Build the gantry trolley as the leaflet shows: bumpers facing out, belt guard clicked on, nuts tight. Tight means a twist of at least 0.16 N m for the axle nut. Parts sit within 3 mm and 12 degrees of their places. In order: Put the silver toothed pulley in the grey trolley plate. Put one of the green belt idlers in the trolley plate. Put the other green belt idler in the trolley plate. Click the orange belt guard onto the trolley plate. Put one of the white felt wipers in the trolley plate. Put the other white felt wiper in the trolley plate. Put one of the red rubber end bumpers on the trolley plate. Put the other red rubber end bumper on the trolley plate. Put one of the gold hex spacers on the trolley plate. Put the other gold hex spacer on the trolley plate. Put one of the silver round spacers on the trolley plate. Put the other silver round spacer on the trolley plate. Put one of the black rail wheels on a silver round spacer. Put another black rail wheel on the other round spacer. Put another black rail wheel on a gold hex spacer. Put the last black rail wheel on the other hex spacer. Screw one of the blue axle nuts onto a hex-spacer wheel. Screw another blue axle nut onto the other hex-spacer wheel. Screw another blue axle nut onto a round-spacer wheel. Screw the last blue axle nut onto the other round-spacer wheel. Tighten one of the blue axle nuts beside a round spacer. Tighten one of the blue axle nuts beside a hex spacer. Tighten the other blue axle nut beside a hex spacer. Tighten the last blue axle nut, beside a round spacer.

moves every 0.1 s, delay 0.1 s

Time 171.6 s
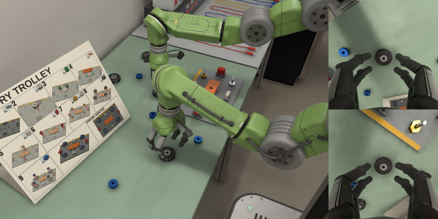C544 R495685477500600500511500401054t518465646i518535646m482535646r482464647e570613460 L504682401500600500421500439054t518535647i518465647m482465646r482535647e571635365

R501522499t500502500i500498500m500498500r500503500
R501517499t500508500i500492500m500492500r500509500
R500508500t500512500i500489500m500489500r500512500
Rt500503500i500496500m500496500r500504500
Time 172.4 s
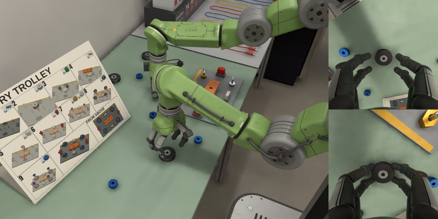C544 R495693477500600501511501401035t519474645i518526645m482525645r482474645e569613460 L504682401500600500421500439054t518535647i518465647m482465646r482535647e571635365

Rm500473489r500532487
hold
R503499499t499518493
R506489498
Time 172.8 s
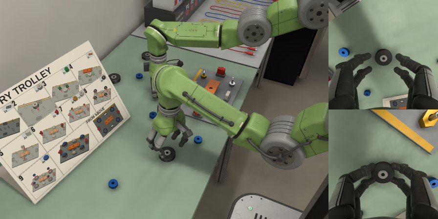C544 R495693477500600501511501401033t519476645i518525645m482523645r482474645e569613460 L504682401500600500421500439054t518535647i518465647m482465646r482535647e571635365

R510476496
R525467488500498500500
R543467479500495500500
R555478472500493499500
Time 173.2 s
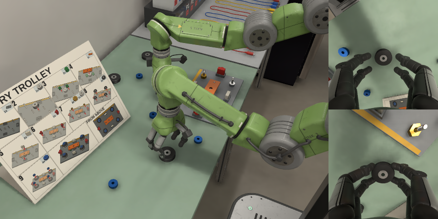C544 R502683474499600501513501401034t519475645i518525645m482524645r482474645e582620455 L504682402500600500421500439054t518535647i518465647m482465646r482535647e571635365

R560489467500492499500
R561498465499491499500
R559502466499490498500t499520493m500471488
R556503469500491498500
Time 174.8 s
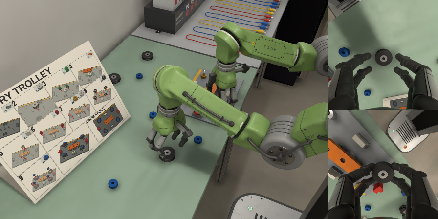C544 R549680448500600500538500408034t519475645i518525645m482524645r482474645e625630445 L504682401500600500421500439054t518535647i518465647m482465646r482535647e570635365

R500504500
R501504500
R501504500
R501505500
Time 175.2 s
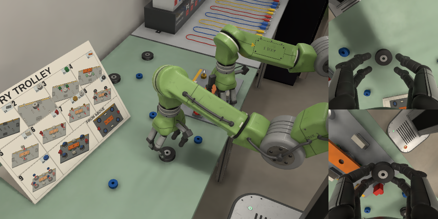C544 R549682448501600500538500408034t519475645i518525645m482524645r482474645e625630445 L504682401500600500421500439054t518535647i518465647m482465646r482535647e570635365

R501505499
R501504499
R501504500
R501505500
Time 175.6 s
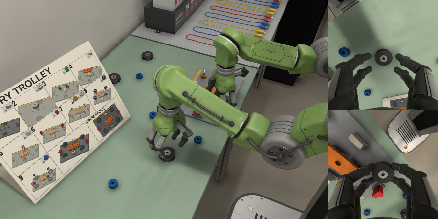C544 R549684448501600500538500408034t519475645i518525645m482524645r482474645e625631445 L504682401500600500421500439054t518535647i518465647m482465646r482535647e570635365

R501505500
R501504500
R501504500
R501504499
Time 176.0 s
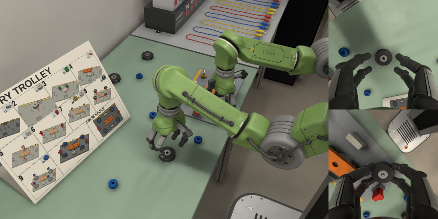C544 R549686448500600500538500408034t519475645i518525645m482524645r482474645e625632445 L504682401500600500421500439054t518535647i518465647m482465646r482535647e570635365

R501503499
hold
hold
R501499500
hold
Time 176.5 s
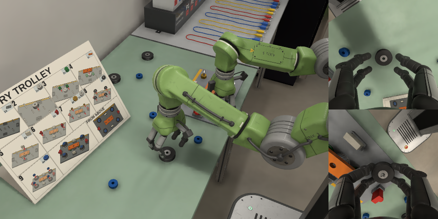C544 R549688448500600500538500408034t519475645i518525645m482524645r482474645e626632445 L504682401500600500421500439054t518535647i518465647m482465646r482535647e570635365

hold
hold
R501500500t500512496i500481494m500482494r500520494 L500503500
R501501500500499501500t500502499i500497499m500497499r500504499 L498507501
Rt500499500i500501500m500501500r500499500 L498509501
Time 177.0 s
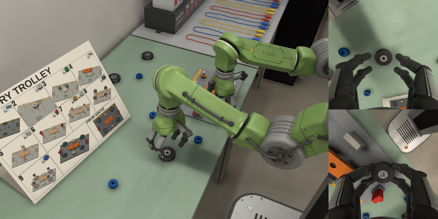C544 R549688448500600500538500408034t519475645i518525645m482524645r482474645e626632445 L504683402500600500421500439054t518535647i518465647m482465646r482535647e570635365

Rt500499500i500501500m500501500r500499500 L499511501500500500500
Rt500498500i500501500m500501500r500498500 L500516500
Rt500498500i500502500m500502500r500498500 L500517500t500497500i500503500m500503500r500497500
Rt499494500i500506500m500507500r500495500 L501513500t500492500i500508500m500508500r500492500
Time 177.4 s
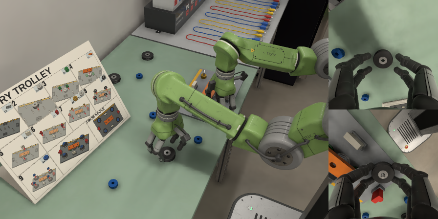C544 R549688448500600500539500408039t520472645i518528645m482527645r482471645e626632445 L503689402500600500420500439054t518535647i518465647m482465646r482535647e570636365

R502497500t499494501i500507501m500508501r500494501 L501508499t500488500i500512500m500512500r500488500
R502488500i500505501m500506501r500496501 Lt500494499i500509499m500509499r500491499
R501478504 L501500500500500500500t500486496i500521494m500520494r500479494
R499472520 Lt500479491i500532487m500531487r500469487
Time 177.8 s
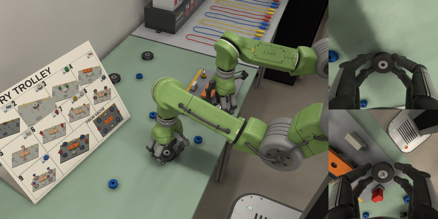C544 R549686448499600500539501408051t519466646i518534646m482534646r482466646e626632445 L503692402500600500420500439039t518527647i518472647m482473647r482527647e570636365

R498472538r500499500 Lt500479492r500469487
R502483551 Lt500481493i500529488m500527489
R509494559 Lt500484494i500528489m500524491r500472489
R516499561 Li500527490r500473490
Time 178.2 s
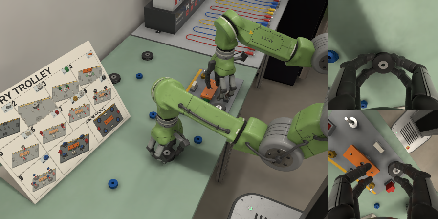C544 R549676463499600500539500408052t519466646i518534646m482534646r482466646e623628446 L503692402501600500420500439033t519523645i518475646m482477645r482526646e570636365

R522499560 L501497500t499485495i500526490m500523492
R528499558 L502488501
R532498556 L505478505
R536498554 L515470518500499500500
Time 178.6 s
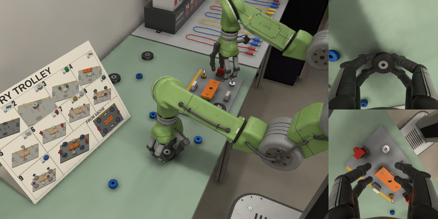C544 R557675488499600499539500408052t519466646i518534646m482534646r482465646e623627449 L503690402500600500420500439034t519524645i518475646m482476645r482526646e570636365

R539499551 L525468530500498500500
R542499550 L532476540500496500500
R543499549501501500500 L537489546500494499500
R541499545 L539496549500493499500i500525490m500523491r500474490
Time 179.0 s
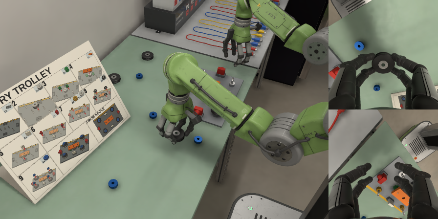C544 R574675511499600499539500408052t519466646i518534646m482534646r482465646e623625453 L512679414500600500423500437034t519525646i518475646m482475646r482526646e572634367

R537499539 L539499550500492499500
R528500528 L539500549500492499500
R519500517 L539500548501492500500
R510500507 L538500547501492500500
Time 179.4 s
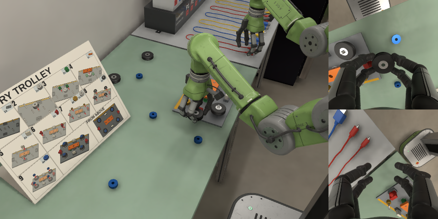C544 R589675527498600499538500408052t519466646i518534646m482534646r482465646e622624459 L529678435500600499430499428034t519525646i518475646m482475646r482526646e572634375

L538501546501491499500
L538499547501491499500
L538498548502492499500
L538498549502492500500
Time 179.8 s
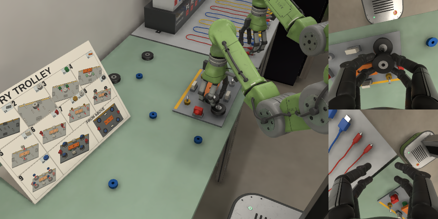C544 R591675529499600500538500408052t519466646i518534646m482534646r482465646e623624460 L547678459500600499441499419034t519525646i518475646m482475646r482526646e574631390

L538499549501492500500
L536499546501492500500
L533499540502493499500
L525500530502495499500
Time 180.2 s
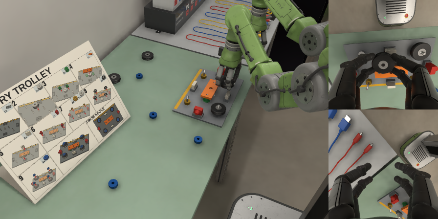C544 R591675530499600500538500408052t519466646i518534646m482534646r482465646e623624460 L561678477500600499450499413034t519524646i518475646m482475646r482526646e576626403

L516501520501497500500
L508500509
Li501525490m501524491r501474490
L500499499
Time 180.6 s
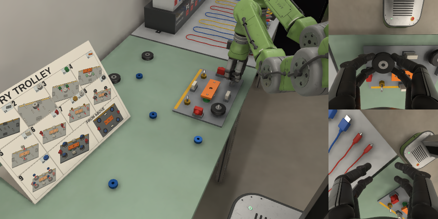C544 R591675530499600500538500408052t519466646i518534646m482534646r482465646e623624460 L569679487500600499454499411034t519524646i518475646m482475646r482526646e579621410

hold
Li501525490m501524491r501474490
Li501525490m501524491r501474490
Li501525490m501524491r501474490
R500499498 L500500499i501525490m501524491r501474490
Li501525490m501524491r501474490
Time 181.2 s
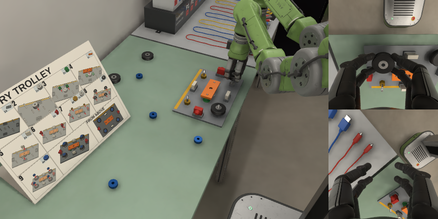C544 R591675530499600500538500408052t519466646i518534646m482534646r482465646e623624460 L569679487500600500454500411034t519525646i518475646m482475646r482526646e579621410

Li501525490m501524491r501474490
Li501525490m501524491r501474490
Li502525490m502524491r501474490
L500499499
L500499501
L500499502
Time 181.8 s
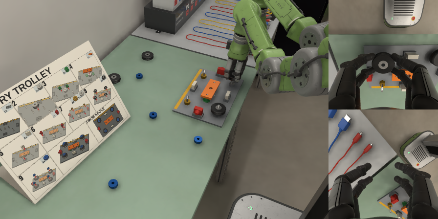C544 R591675529499600500538500408052t519466646i518534646m482534646r482465646e623624460 L568679487500600500454500411034t519525646i518475646m482475646r482526646e578621411

L501500502
L501500501
L500501500501500500500
L500503499
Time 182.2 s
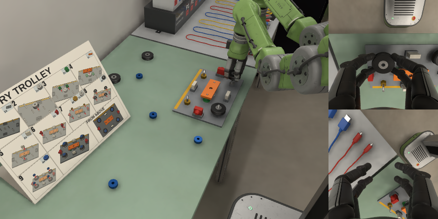C544 R591675529499600500538500408052t519466646i518534646m482534646r482465646e623624460 L569679489500600500454500411034t519525646i518475646m482475646r482526646e578620412

L500505498
L501505498
L501504499
L500504499
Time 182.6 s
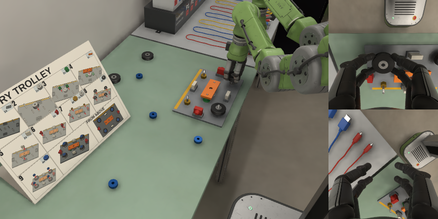C544 R591675529499600500538500408052t519466646i518534646m482534646r482465646e623624460 L569682488500600500455500411034t519525646i518475646m482475646r482526646e578621412

L500505498
L501505498
L501505498
L500504499
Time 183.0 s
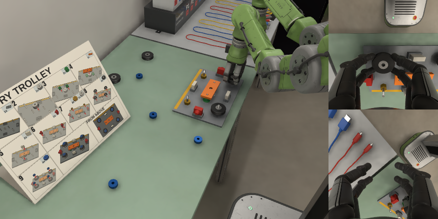C544 R591675529499600500538500408052t519466646i518534646m482534646r482465646e623624460 L569684488500600500455500411034t519525646i518475646m482475646r482526646e578621411

L500506498
L500508498
L501505499
L501503499
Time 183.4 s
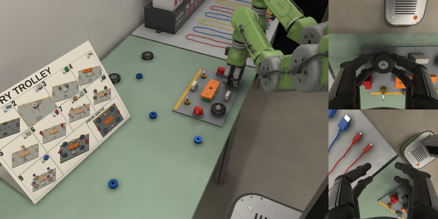C544 R591675529499600500538500408052t519466646i518534646m482534646r482465646e623624460 L568687488500600500454500411034t519525646i518475646m482475645r482526646e578621411

hold
hold
hold
hold
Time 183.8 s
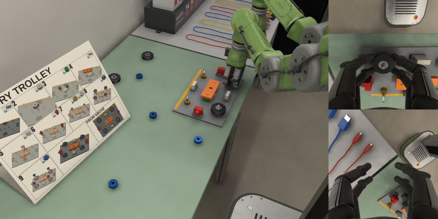C544 R591675529499600500538500408052t519466646i518534646m482534646r482465646e623624460 L569687488500600500454500411034t519525646i518475646m482475645r482526646e578621411

L500500499500499500500t500491497i500513496m500513496r500486496
Lt500499500i500501500m500501500r500499500
L500500498500499500500t500501500i500499500m500499500r500501500
Lt500502500i500499500m500499500r500501500
Lt500502500i500499500m500499500r500502500
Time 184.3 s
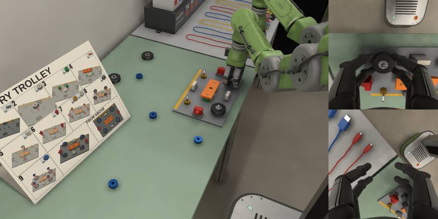C544 R591675529499600500538500408052t519466646i518534646m482534646r482465646e623624460 L568687488500600500456500410038t520526646i518473646m482473646r482527646e578621412

Lt500502500i500498500m500498500r500502500
Lt499507500i500493500m500493500r500507500
L501497499i500493500m500492500r500506500
L500486499t499505501i500495501m500495501
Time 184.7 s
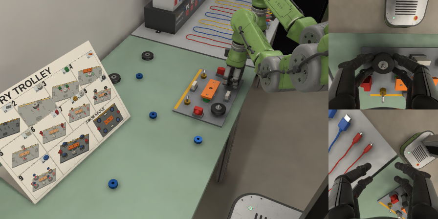C544 R591675529499600500538500408052t519466646i518534646m482534646r482465646e623624460 L568688488500600500456500410047t519531646i518469646m482469646r482532646e578621411

L500474499
L500471499500501500500
L501474498
L501484499
